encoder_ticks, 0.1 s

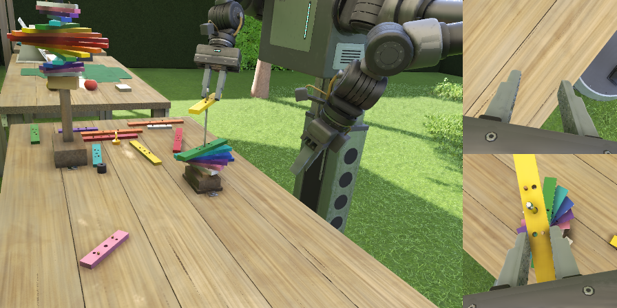R joints 104 -7 -101 108 -60 -17 -27, 444 140 232, 31 39 -87, 78 -63 0, 23. L joints 107 90 -125 133 -54 -3 -114, 333 394 134, 19 -37 -91, -89 -45 -1, 42. Torso joints 776. Base. Camera 817 972 427, -44 -82 -36, -89 44 9
3233,1965,900,3273,1360,1852,1744,23,3267,3073,623,3563,1439,2017,745,42,776,0,0,2048

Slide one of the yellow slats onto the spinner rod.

3177,1959,860,3261,1386,1796,1717,0,3268,3073,623,3564,1439,2016,746,42,776,0,0,2048
